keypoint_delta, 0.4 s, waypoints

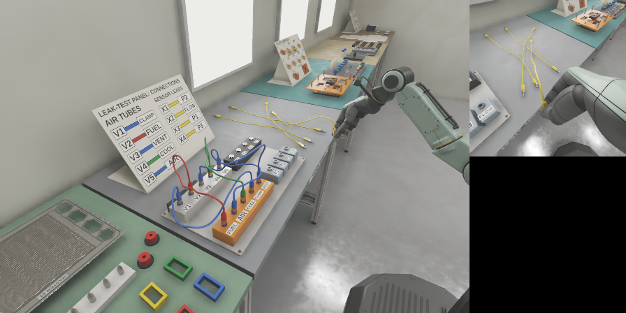R 378 464 867, -48 85 -19, 11 27 96, 0, tips 19 41 148, 22 66 150, 8 54 76, -13 51 67. Base. Camera 1410, -1 55 84, 100 2 0

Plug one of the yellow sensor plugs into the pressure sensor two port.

R475381557479493533476486535t507527490i505472487m500499501r500500500 B500500500
